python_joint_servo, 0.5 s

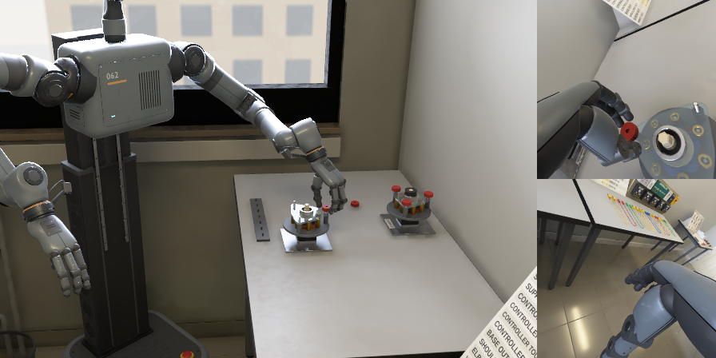R joints -10 117 -38 124 6 -14 103, 442 -405 158, 0 0 -100, 100 0 0, 96, tips 17 -13 122, 29 106 123, 6 107 125, -18 107 121. L joints 4 53 -19 110 30 -60 37, 557 342 115, -1 -1 -100, -100 -5 1, 33, tips 17 -22 124, 26 -71 125, 6 -72 125, -13 -40 66. Torso joints 739. Base. Camera 1541 -894 883, -64 65 -40, 71 71 1
right.servo_j([-0.176, 2.035, -0.662, 2.166, 0.105, -0.251, 1.792])
right.gripper.move(0.096)
right.move_thumb(0.017, -0.013, 0.122)
right.move_index(0.029, 0.106, 0.123)
right.move_middle(0.006, 0.107, 0.125)
right.move_ring(-0.018, 0.107, 0.121)
left.servo_j([0.070, 0.919, -0.336, 1.918, 0.525, -1.055, 0.643])
left.gripper.move(0.033)
left.move_thumb(0.017, -0.022, 0.124)
left.move_index(0.026, -0.071, 0.125)
left.move_middle(0.006, -0.072, 0.125)
left.move_ring(-0.013, -0.040, 0.066)
torso.move(0.739)
base.move(0.000, 0.000, 0.000)

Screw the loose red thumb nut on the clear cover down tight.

right.servo_j([-0.175, 2.036, -0.664, 2.167, 0.102, -0.251, 1.795])
right.move_index(0.029, 0.106, 0.124)
left.servo_j([0.212, 0.578, -0.385, 1.778, -0.020, -1.642, 1.417])
left.gripper.move(0.020)
left.move_thumb(0.017, -0.029, 0.124)
left.move_index(0.025, -0.064, 0.125)
left.move_middle(0.006, -0.065, 0.124)
left.move_ring(-0.013, -0.041, 0.066)
